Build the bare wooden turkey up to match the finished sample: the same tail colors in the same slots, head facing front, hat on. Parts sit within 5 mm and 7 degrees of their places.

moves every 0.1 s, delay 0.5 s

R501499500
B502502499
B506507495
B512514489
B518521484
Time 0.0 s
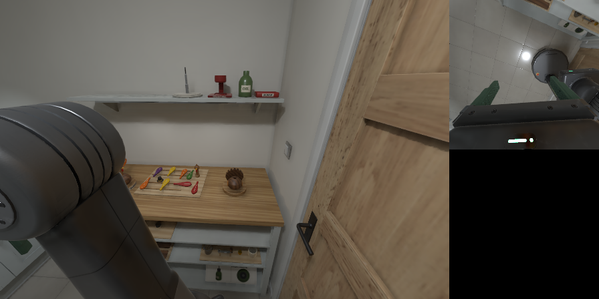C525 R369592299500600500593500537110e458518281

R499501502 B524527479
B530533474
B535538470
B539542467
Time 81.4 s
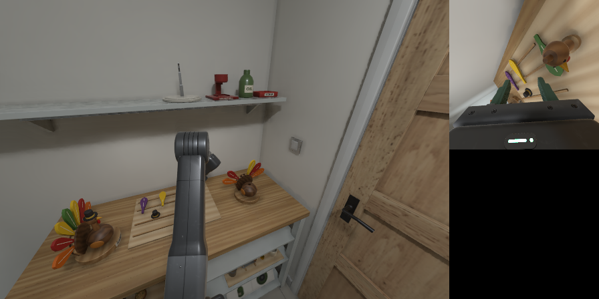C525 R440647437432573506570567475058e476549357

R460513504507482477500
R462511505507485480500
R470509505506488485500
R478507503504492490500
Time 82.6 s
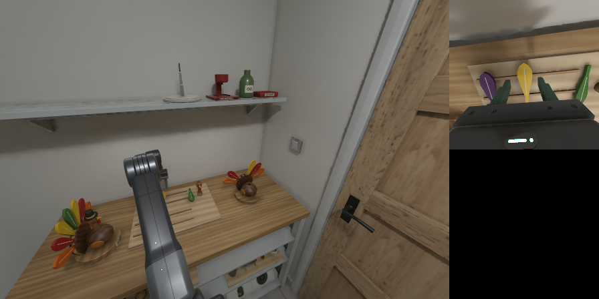C525 R399660441501600500594499535058e430571359

hold
hold
hold
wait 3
R501504499
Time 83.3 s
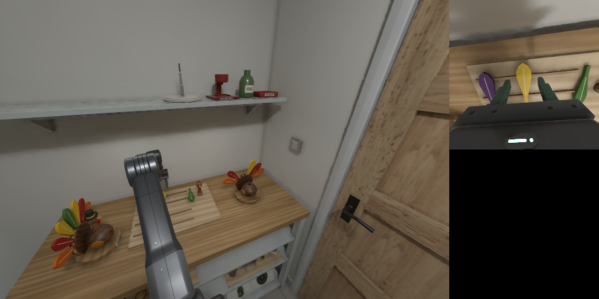C525 R399660441500600500594500535058e430571360

R501511499
R501518499
R501522499
R501521498
R501518498
R501512499
R501506499
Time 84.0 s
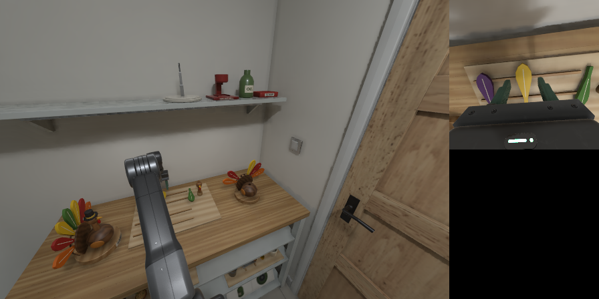C525 R399665441501600500594500535058e430573360

R501502499
hold
hold
R501500499500500500479
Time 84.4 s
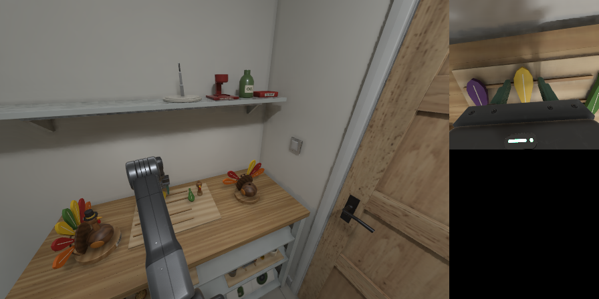C525 R400673441501600500594500535058e429576362

hold
hold
hold
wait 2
R500499499500500500495
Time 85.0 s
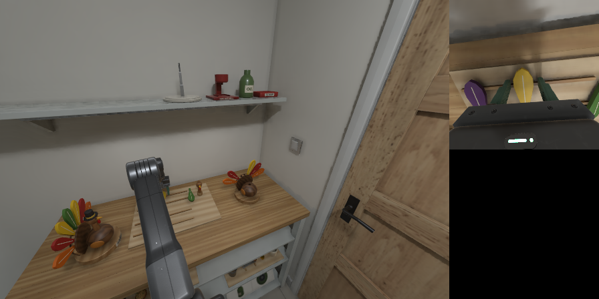C525 R400673441500600500594500535058e429576362

R500497499
R500492499
R501485499
R501480499
R501478499
R501481500
R501485500
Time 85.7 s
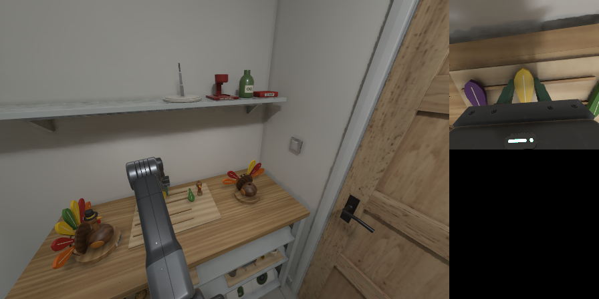C525 R400673441501600500594500535041e429576362

R500491499
R500496499
hold
hold
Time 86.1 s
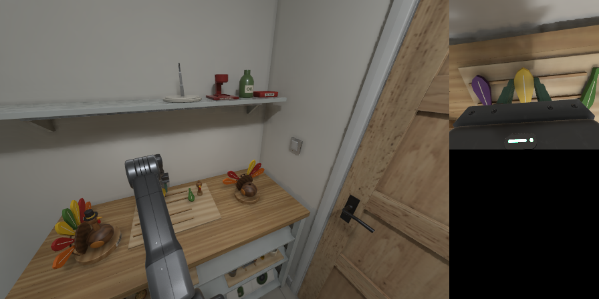C525 R400666441500600500594500535041e430573360

R507496501500498503500
R514492503500496506500
R525483507501494511500
R533476509503492514500
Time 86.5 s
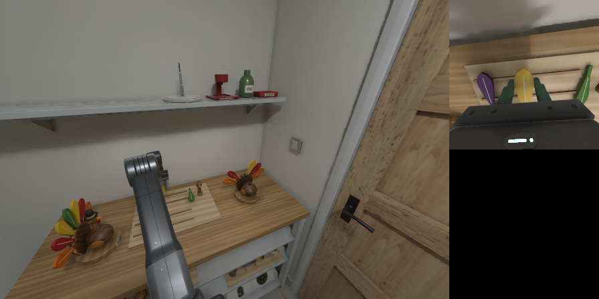C525 R399662441500600500594500535041e430571360

R542470510507491517500
R547468508511491518500
R553467507515493517500
R555468505517495515500
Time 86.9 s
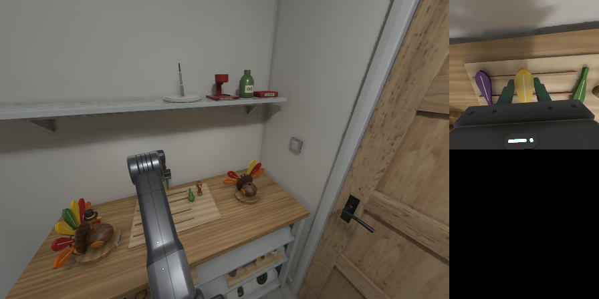C525 R405659443492600500591507540041e436567360

R557470502519496513500
R558472501520496512500
R558475501521495512500
R556478503522495513500
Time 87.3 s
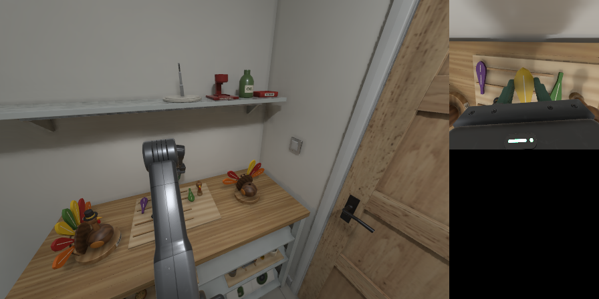C525 R421648446470595510583521552041e450556357

R554478506525495513500
R552477508527495512500
R549475511528496510500
R547475513529498509500
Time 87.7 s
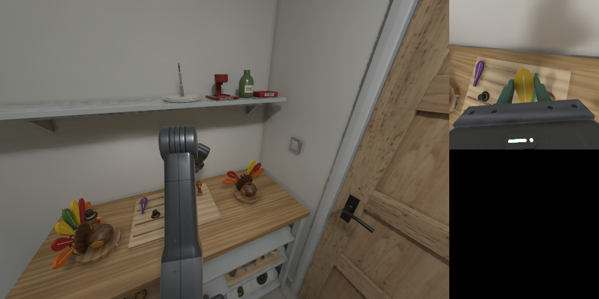C525 R446636448451581533575520563041e469542349

R548474512531501507500
R550474509531504505500
R554476504529507503500
R557481498526511501500
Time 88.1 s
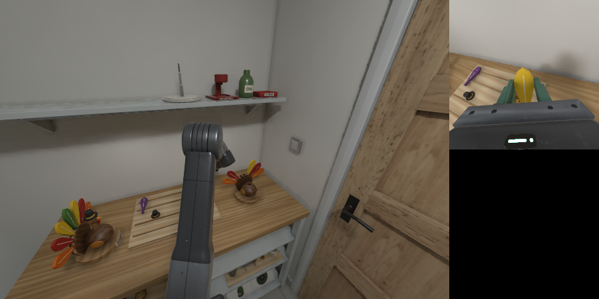C525 R468627451435554554567508573041e486539345

R557492491521514499500
R552502486514515498500
R539510485507513498500
R526513487503510498500
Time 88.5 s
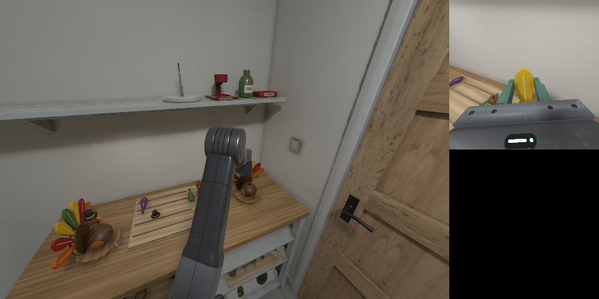C525 R490616456434521572570482569041e502542346

R513512492
R505508497500502500500
R501504499
hold
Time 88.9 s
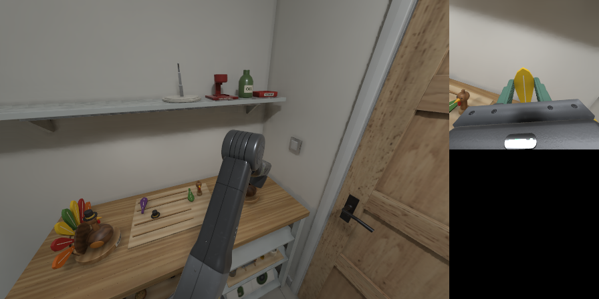C525 R515615452452500588582464545041e515544343

hold
hold
hold
hold
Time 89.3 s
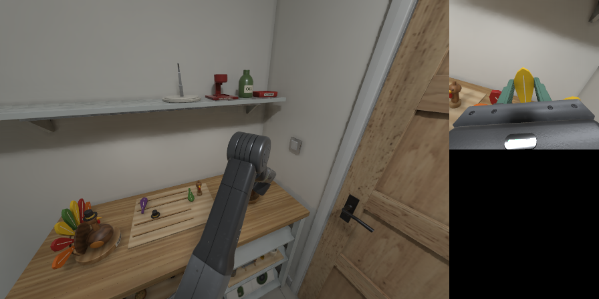C525 R519619450457500590584463540041e517546343

R498498499
hold
hold
hold
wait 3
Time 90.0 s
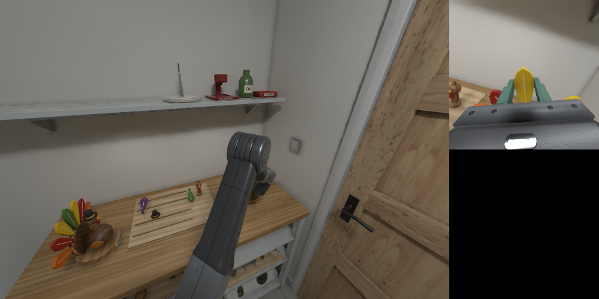C525 R518619450457500590584463540041e517546343

R499500499
R499501499
R500502500
R500503501
R501503501
R501504500
R501504499
R501504500
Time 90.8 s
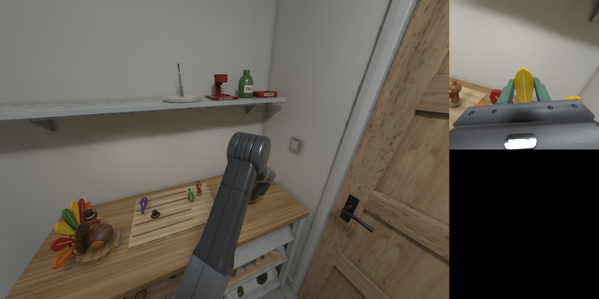C525 R518620450457500590584463540041e518546344

R501505500
R500504500
R500503500
R500504500
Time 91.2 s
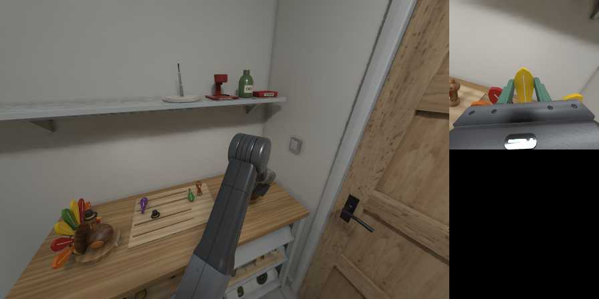C525 R519621451457500590584463540041e518547345

R501504500
R501504500
R500503499
R500502499
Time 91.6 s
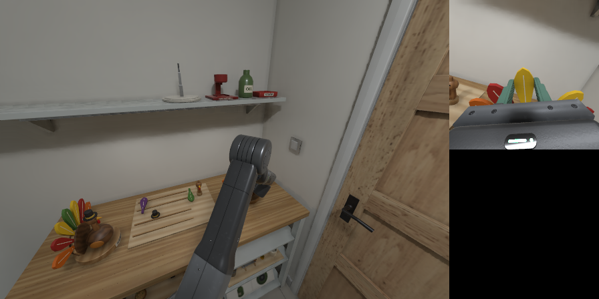C525 R519623451457500590584463540041e519549346

R500502499
hold
R499500499
R499500499
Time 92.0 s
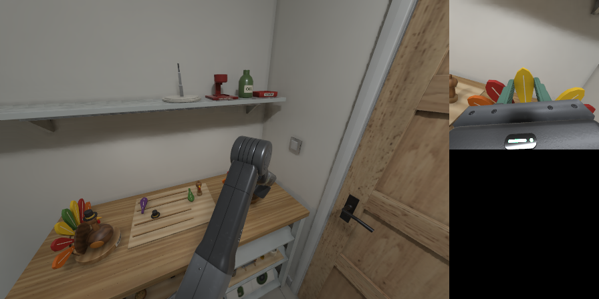C525 R520625452457500590584463540041e520550347

hold
hold
R499500499500500500514
R499500499500500500504
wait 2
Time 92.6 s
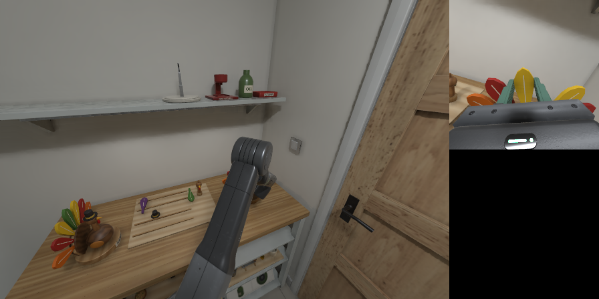C525 R520626452457500590584463540041e521551347

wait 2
R500499497
R502499495
R504498492
R505498488
R501499482
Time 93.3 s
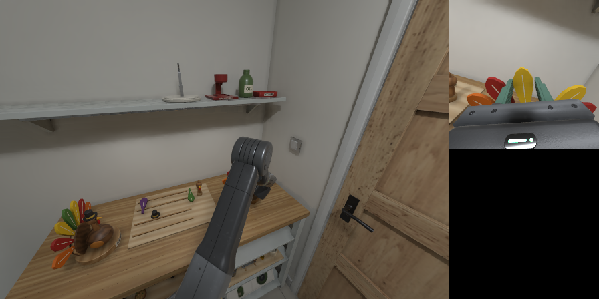C525 R520627452457500590584463540045e521551347

R493499476500499498500
R480498472499499497500
R465499470497499497500
R452502472493497499513
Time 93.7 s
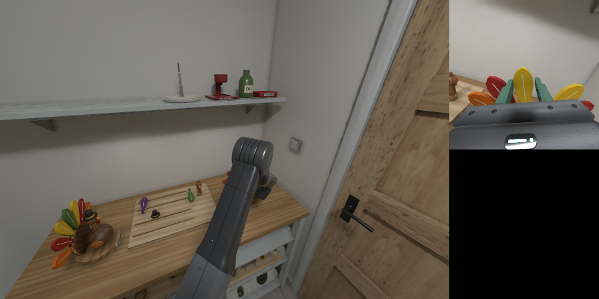C525 R521627450457500590584463540045e521551347

R444506476487496502500
R441512482480496504500
R443518488474496506500
R448524493470498507500
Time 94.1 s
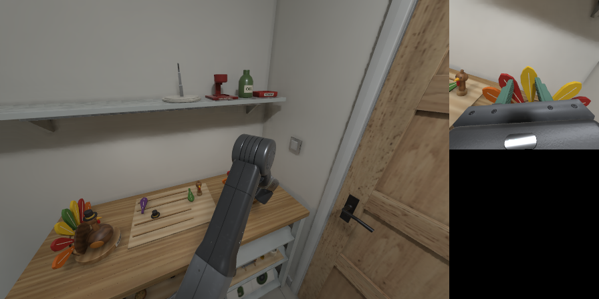C525 R516626440456502590582461541045e518544341

R452530496468500506500
R455535497469503503500
R458541497470505500500
R459542496472508498500
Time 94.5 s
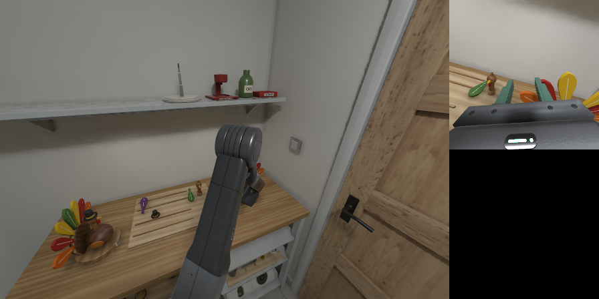C525 R496629432452517586581471551046e508537337

R460541496475510497500
R463533498481511497500
R468524501487511498500
R475513502492509499500
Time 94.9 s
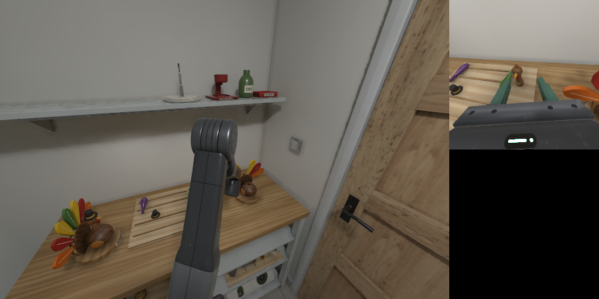C525 R476642430449548571582503557058e493534338

R482506501496507500500
R490501500
R496500499
R500499499500501500500
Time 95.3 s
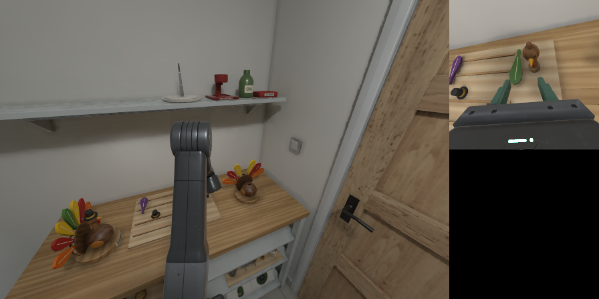C525 R459659429459573555589518541058e478538344

R500499499
hold
hold
hold
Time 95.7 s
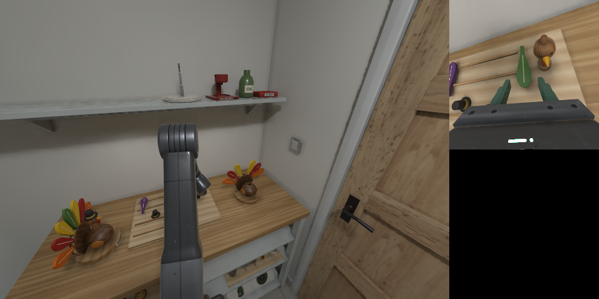C525 R451663430465577554593521531058e470539346

hold
R501500499
hold
hold
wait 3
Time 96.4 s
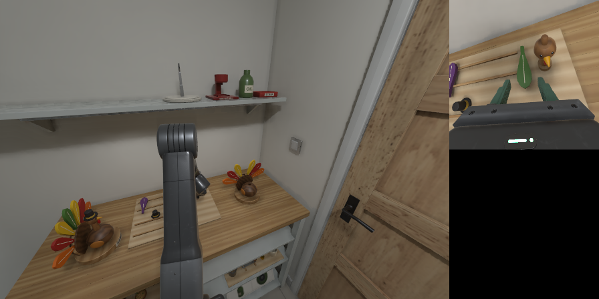C525 R451663430466577554593521530058e469539346

hold
R498503502500500500490
R496508505
R493513509
R492515511
R492515511
R493513509
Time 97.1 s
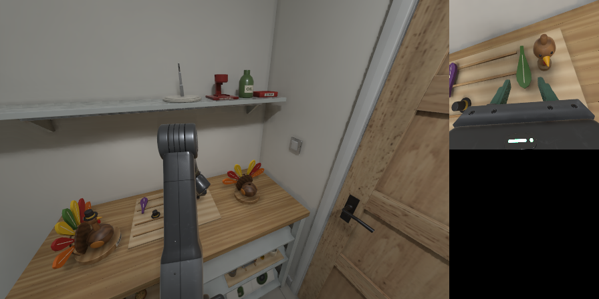C525 R451663430466577554593521530058e469539346

R496509506500500500500
R498504503
R499501500
R499501500500500500489
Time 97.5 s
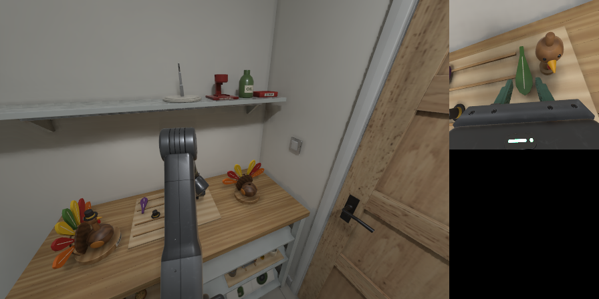C525 R448669434466577554593521530048e468544351

hold
hold
hold
hold
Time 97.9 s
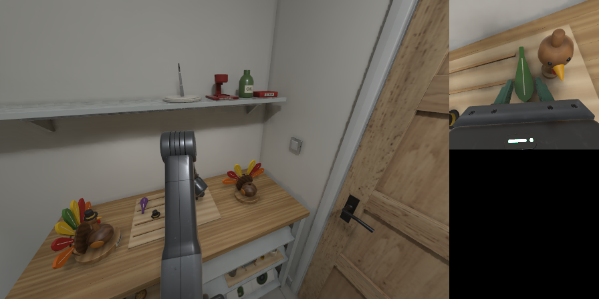C525 R447672437466577554593521530048e466547355

hold
hold
hold
R499498499
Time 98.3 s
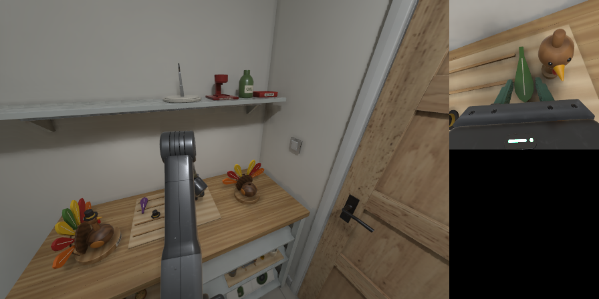C525 R447672437466577553593520530041e466548355

R499496499
R500492500
R500486500
R500481499
R500479498
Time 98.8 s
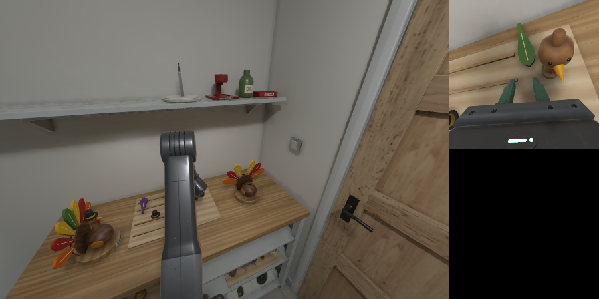C525 R447672437466577553593520530037e466548355

R500481498
R499486499
R499492499
R500496499
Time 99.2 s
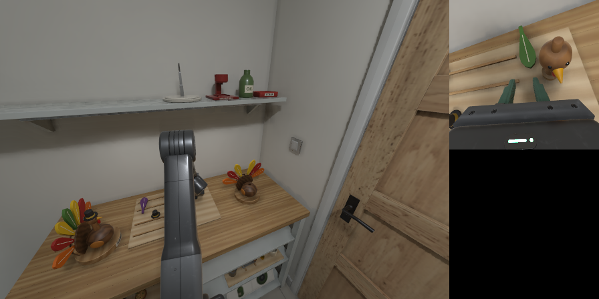C525 R446670437466577553593521530037e466546353

hold
R500499499
hold
R501500497500500500521
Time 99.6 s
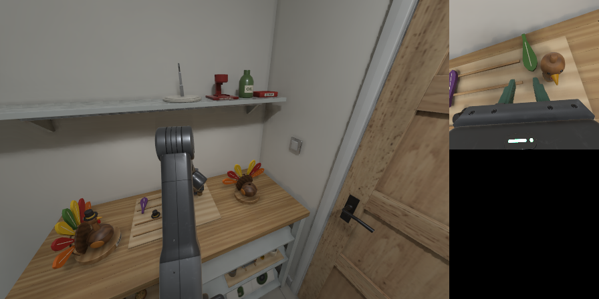C525 R446662437466577553593521530037e466542349

R504500493
R506501489
R508502486
R508502487
R508502488
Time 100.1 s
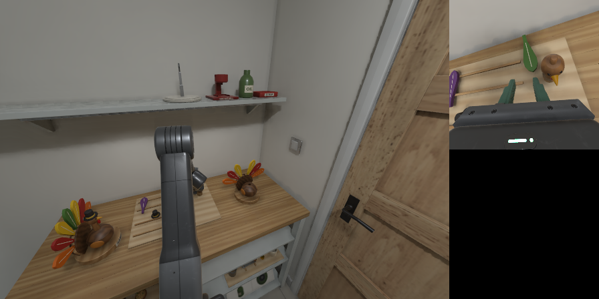C525 R446661437466577553593521530037e466542348

R505501492
R502501495
R500500498
hold
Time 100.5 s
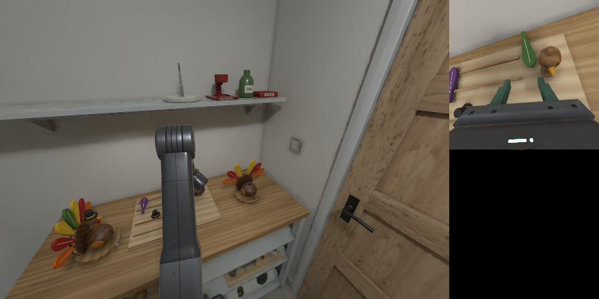C525 R449662433466577553593521530058e467540347

hold
hold
hold
hold
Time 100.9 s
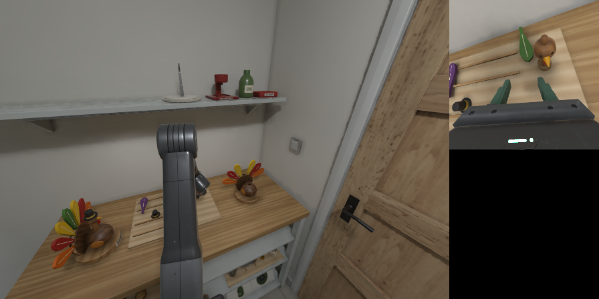C525 R451663430466577553593521530058e469539346

R494497501498497501496
R486494503496494503500
R476491508492491503500
R470489513488488502500
R471491519484487498500
R477493524482488493500
R487497528484491488500
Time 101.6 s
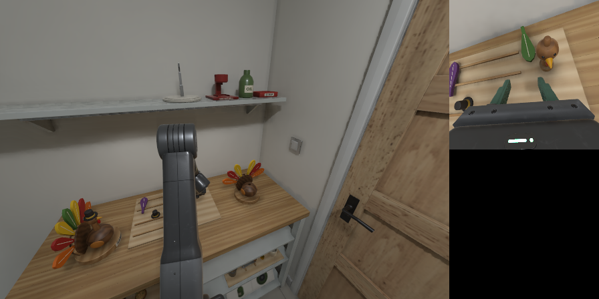C525 R449662431463578551592522532055e469540346

R496501532487494483500
R504506534489497480500
R508509534491498479500
R510509529494499482500
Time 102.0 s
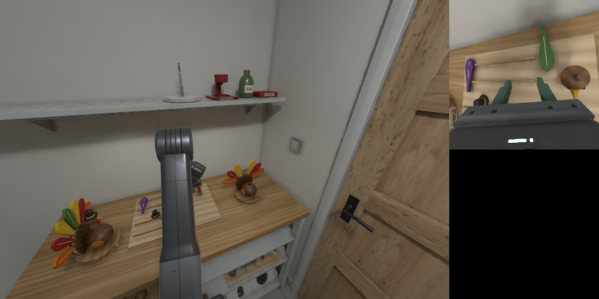C525 R438659437457586528586530542054e465544351

R510507523496500485500
R507504514498501489500
R504502507499501493500
R502500502
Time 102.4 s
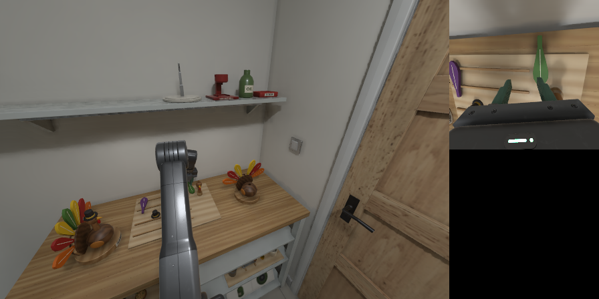C525 R437660453483598505589513544054e455564366

hold
hold
R500499499
hold
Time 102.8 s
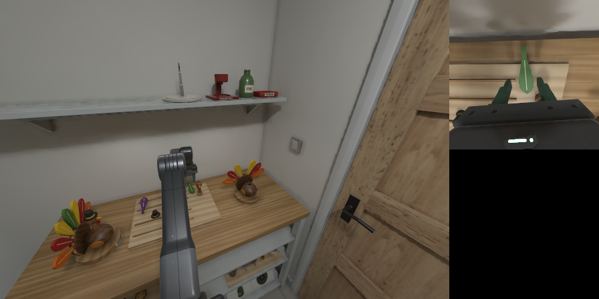C525 R440663460499600500590501544054e451576371

hold
R500504501500500500495
R499509502
R498516503
R497518504500500500505
R498520503
R499518502
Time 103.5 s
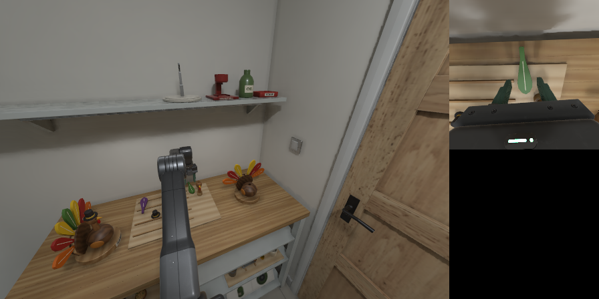C525 R441663461500600500590499543054e451577372

R499513501
R499506500
R500502499
hold
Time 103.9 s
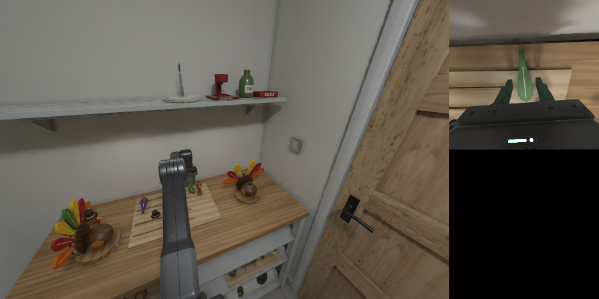C525 R440670463501600500590500543049e450583375

hold
R500499499500500500477
hold
hold
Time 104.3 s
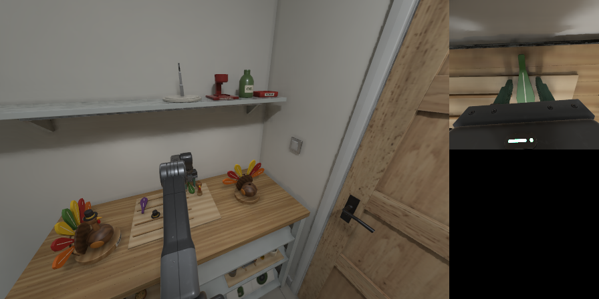C525 R439675463500600500590500543049e449587376

hold
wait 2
R500499498500500500493
R500499498500500500504
hold
